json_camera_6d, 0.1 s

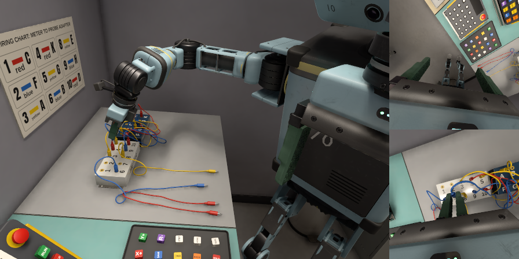R -261 13 748, -41 76 50, 7 -53 85, 10. L 139 75 220, -7 84 53, -63 -45 63, 110. Base. Camera 587, 7 -85 -53
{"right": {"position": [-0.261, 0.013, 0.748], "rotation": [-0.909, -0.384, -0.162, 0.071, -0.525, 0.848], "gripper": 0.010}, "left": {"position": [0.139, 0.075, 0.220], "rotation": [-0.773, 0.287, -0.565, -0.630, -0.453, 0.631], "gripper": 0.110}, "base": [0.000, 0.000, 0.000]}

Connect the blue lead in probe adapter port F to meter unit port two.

{"right": {"position": [-0.288, 0.044, 0.758], "rotation": [-0.833, -0.494, -0.250, 0.057, -0.526, 0.849], "gripper": 0.000}, "left": {"position": [0.139, 0.075, 0.220], "rotation": [-0.773, 0.288, -0.565, -0.630, -0.453, 0.631], "gripper": 0.110}, "base": [0.000, 0.000, 0.000]}
